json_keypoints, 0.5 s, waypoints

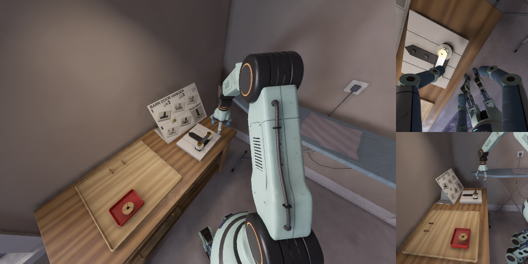R 502 -182 190, 1 1 -100, -92 -40 -1, 72, tips 0 -45 147, 38 22 147, -38 22 146. Base. Camera 43 177 790, 60 -27 -75, -42 -91 0
{"arm": {"points": [500.6, -182.8, 309.6, 544.3, -163.7, 190.2, 459.6, -200.5, 189.0], "thumb": [0.0, -44.9, 146.7], "index": [37.9, 21.9, 146.5], "middle": [-37.9, 21.9, 146.5]}, "base": [0.0, 0.0, 0.000]}

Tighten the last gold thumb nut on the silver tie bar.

{"arm": {"points": [451.8, -209.4, 338.0, 502.0, -187.2, 218.3, 402.6, -230.2, 217.7], "thumb": [0.0, -52.1, 146.7], "index": [45.0, 26.5, 146.5], "middle": [-45.1, 26.5, 146.5]}, "base": [0.1, 0.0, 0.000]}
